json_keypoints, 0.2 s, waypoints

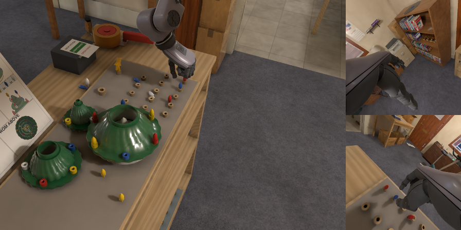R 3 -376 937, -1 -3 -100, -50 87 -3, 13, tips 15 27 124, 22 66 126, 5 43 74, -11 40 66, -27 38 60. L 489 386 1466, 0 0 -100, -100 0 0, 96, tips 15 12 123, 26 -105 124, 5 -106 125, -16 -106 122, -40 -102 103. Base. Camera 744 80 1614, -60 -38 -71, -59 80 7
{"right": {"points": [4.0, -372.0, 1057.1, 11.5, -390.3, 937.6, -4.9, -361.7, 936.8], "thumb": [15.1, 26.7, 124.4], "index": [22.1, 65.9, 125.7], "middle": [5.0, 43.5, 74.4], "ring": [-11.3, 40.0, 66.2], "little": [-27.0, 37.5, 59.7]}, "left": {"points": [488.4, 385.6, 1586.4, 430.5, 385.8, 1466.3, 546.5, 385.7, 1466.5], "thumb": [15.0, 12.0, 123.1], "index": [25.9, -105.4, 124.4], "middle": [5.0, -106.2, 125.3], "ring": [-16.1, -106.3, 121.7], "little": [-39.7, -102.0, 103.2]}, "base": [0.0, 0.0, 0.000]}

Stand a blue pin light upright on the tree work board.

{"right": {"points": [5.2, -370.6, 1048.2, 13.2, -384.7, 928.2, -3.2, -356.8, 928.2], "thumb": [15.2, 26.8, 124.4], "index": [22.0, 65.6, 125.8], "middle": [5.0, 43.5, 74.6], "ring": [-11.3, 40.0, 66.3], "little": [-27.0, 37.5, 58.9]}, "left": {"points": [488.1, 385.9, 1586.6, 430.2, 386.1, 1466.5, 546.2, 386.0, 1466.7]}, "base": [-0.3, 0.2, 0.000]}
